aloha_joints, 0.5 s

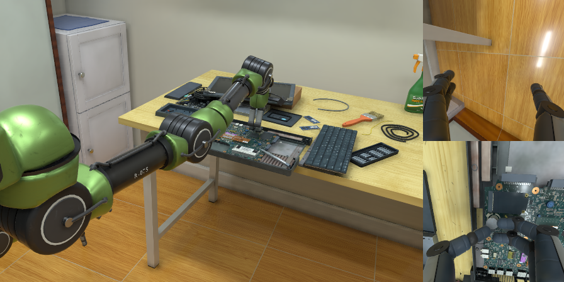R joints 6 81 30 11 -67 164, 876 -283 775, 7 1 -100, -98 -16 -8, 5, tips 0 -13 130, 12 14 131, -12 5 128. L joints 0 15 83 0 -109 0, 604 221 359, 48 0 -88, -88 0 -48, 126, tips 0 75 145, 12 -74 147, -12 -74 147. Torso joints 194. Camera -245 -687 1314, 80 41 -45, 47 -88 3
[0.001, 0.261, 1.441, 0.000, -1.899, -0.001, 1.00, 0.000, 0.075, 0.145, 0.012, -0.074, 0.147, -0.012, -0.074, 0.147, 0.106, 1.407, 0.520, 0.201, -1.174, 2.869, 0.04, 0.000, -0.013, 0.130, 0.012, 0.014, 0.131, -0.012, 0.005, 0.128, 0.194]

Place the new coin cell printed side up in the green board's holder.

[0.001, 0.261, 1.441, 0.000, -1.899, -0.001, 1.00, 0.000, 0.075, 0.145, 0.012, -0.074, 0.147, -0.012, -0.074, 0.147, 0.106, 1.383, 0.552, 0.193, -1.182, 2.880, 0.00, 0.000, -0.007, 0.126, 0.012, 0.006, 0.127, -0.012, 0.005, 0.128, 0.194]
